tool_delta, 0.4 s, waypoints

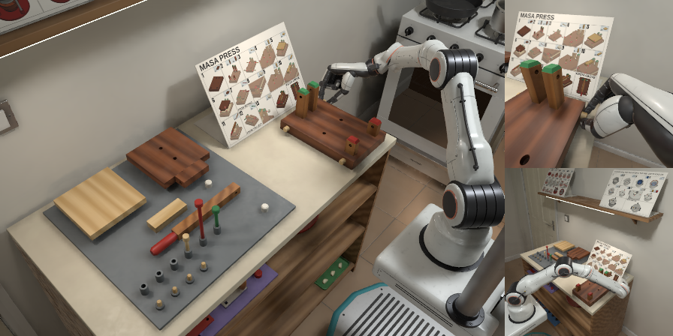R 281 1038 1408, -46 84 -28, -72 -17 67, 3, tips 21 49 176, 23 81 178, 10 64 89, -14 60 80, -31 59 72. Base. Camera 1070, 0 71 71, 100 -1 0

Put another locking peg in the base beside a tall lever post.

R498500499500500501499t503523492i504476491m500500500r500500500l501500500 B500500500
